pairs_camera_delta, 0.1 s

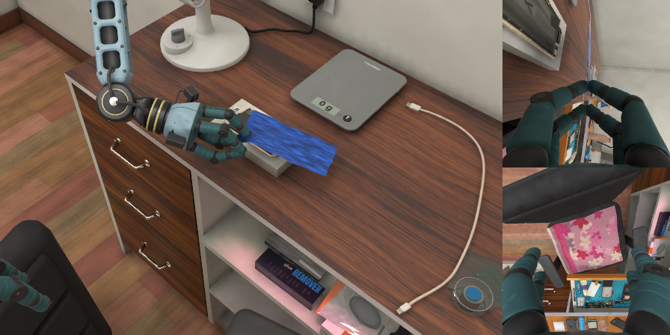R -261 156 495, -1 65 76, 67 -56 49, 112, tips 19 -66 131, 19 66 131, -19 66 131, -19 -66 131. L -18 -42 942, 95 31 7, 25 -59 -76, 0, tips 19 8 129, 19 -4 128, -19 -5 128, -19 5 128. Camera 786, 1 -65 -76

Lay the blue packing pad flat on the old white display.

R: rotation rx=+0.0 ry=+0.1 rz=-0.1 | L: position x=-11 y=-18 z=+17 rotation rx=-0.1 ry=+2.7 rz=+3.3 thumb thumb_x=+0 thumb_y=-17 thumb_z=-9 index index_x=+0 index_y=+26 index_z=-17 middle middle_x=+0 middle_y=+25 middle_z=-17 ring ring_x=+0 ring_y=-25 ring_z=-17
